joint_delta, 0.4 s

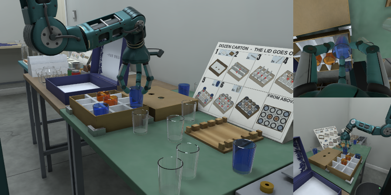R joints 8 -2 108 28 -77 136, 418 2 124, 0 0 -100, -80 -60 0, 47, tips 0 -32 152, 27 16 152, -28 16 152. Torso joints 827. Base. Camera -220 -672 363, 69 67 -28, 70 -71 0

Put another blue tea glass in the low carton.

R499498480502520489485t500507498i492494497m509493496 B500500500
